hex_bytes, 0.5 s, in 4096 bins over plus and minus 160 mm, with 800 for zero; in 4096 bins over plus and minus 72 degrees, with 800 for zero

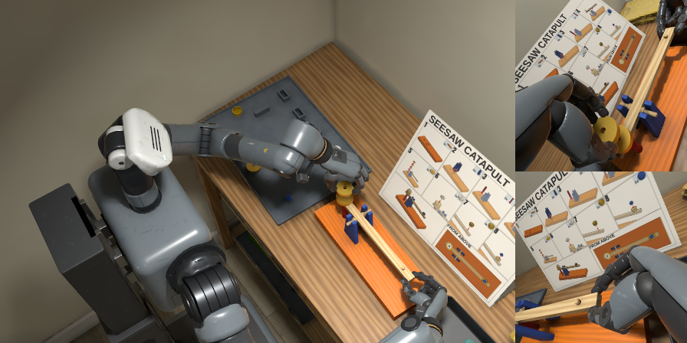R 219 1448 620, -47 37 80, 88 23 41, 7, tips 17 29 123, 25 58 125, 6 45 63, -14 43 56. L 76 1379 851, 0 100 0, -100 0 6, 36, tips 17 -19 123, 26 -71 125, 6 -72 124, -14 -42 56. Camera 1562, -9 83 55, 99 11 0

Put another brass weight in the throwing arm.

800800800800800800FFF800800800800800800800800800800800800803807860800800800C7C800800800800800800800800800800800800
